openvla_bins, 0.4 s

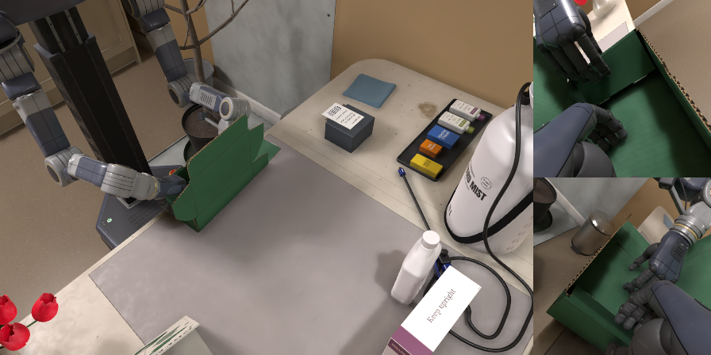R -248 78 1137, 15 70 69, 62 -61 49, 24, tips 15 28 124, 21 66 125, 3 68 126, -13 65 121, -28 67 109. L -142 16 1241, 7 64 76, 47 -69 54, 48, tips 15 -15 124, 21 -79 125, 4 -78 125, -12 -79 122, -28 -80 109. Base. Camera 1719, -6 -64 -76

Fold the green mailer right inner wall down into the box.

128 143 148 119 142 116 15 128 134 126 128 126 127 128 123 126 128 124 128 128 124 128 128 128 128 128 128 128 131 128 128 128 127 128 129 129 128 128 128 128 128 128 128 128 128 128 128
